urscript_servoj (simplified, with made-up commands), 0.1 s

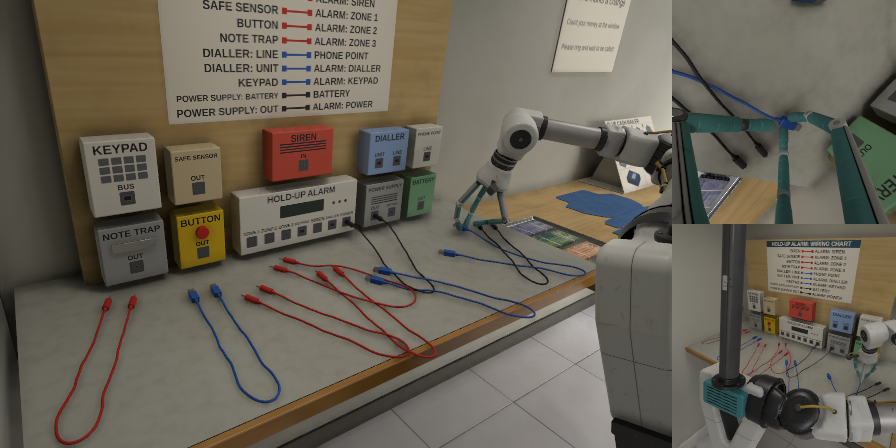R joints 134 74 -109 111 -91 80 -143, 579 -333 22, 34 0 -94, 94 -1 34, 17, tips 0 -19 167, 12 6 201, -11 6 201. Torso joints 175. Base. Camera -26 717 495, 67 -63 -39, -67 -74 5
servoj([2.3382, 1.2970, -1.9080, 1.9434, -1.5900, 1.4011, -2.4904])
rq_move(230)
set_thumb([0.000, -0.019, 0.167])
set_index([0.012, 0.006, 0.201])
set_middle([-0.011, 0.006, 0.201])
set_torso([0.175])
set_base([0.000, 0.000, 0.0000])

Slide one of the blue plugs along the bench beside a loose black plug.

servoj([2.3426, 1.2890, -1.9265, 1.9264, -1.6318, 1.4113, -2.3773])
rq_move(252)
set_index([-0.002, 0.004, 0.197])
set_middle([0.002, 0.004, 0.197])
set_base([0.000, 0.000, -0.0001])
